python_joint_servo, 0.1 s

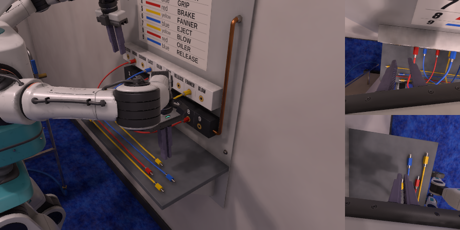R joints 100 53 -114 105 -92 78 -39, 448 -297 68, 0 -10 -99, -100 0 0, 6. L joints 109 30 -90 84 -84 98 -111, 538 159 283, 17 4 -98, 26 -97 0, 31. Torso joints 357. Camera 7 -901 687, 52 67 -53, 80 -61 1
right.servo_j([1.749, 0.931, -1.983, 1.834, -1.601, 1.364, -0.676])
right.gripper.move(0.006)
left.servo_j([1.908, 0.523, -1.571, 1.465, -1.459, 1.704, -1.937])
left.gripper.move(0.031)
torso.move(0.357)

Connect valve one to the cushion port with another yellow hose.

right.gripper.move(0.008)
left.servo_j([1.922, 0.566, -1.584, 1.530, -1.471, 1.720, -1.780])
left.gripper.move(0.027)
